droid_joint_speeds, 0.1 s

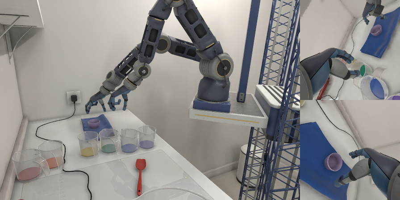R joints -35 68 -18 71 77 13 -81, 831 168 105, 11 -12 -99, 77 63 1, 81, tips 12 -9 104, 20 88 105, 5 88 105, -8 34 55. L joints 37 32 13 134 4 -23 -13, 611 307 192, 0 0 -100, -94 -33 -1, 33, tips 13 -17 105, 20 -62 105, 5 -62 105, -9 -34 55. Torso joints 753. Camera 188 1112 494, 31 -91 -28, -95 -32 2

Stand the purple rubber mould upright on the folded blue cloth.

[0.41, -0.59, 0.43, 0.75, 0.63, -0.19, -0.95, 0.00, 0.000, 0.000, 0.000, 0.000, 0.000, 0.000, 0.000, 0.000, 0.000, 0.000, 0.000, 0.000, 0.00, -0.01, 0.00, 0.00, 0.00, 0.01, 0.00, 0.59, 0.000, 0.000, 0.000, 0.000, 0.000, 0.000, 0.000, 0.000, 0.000, 0.000, 0.000, 0.000, -0.004]
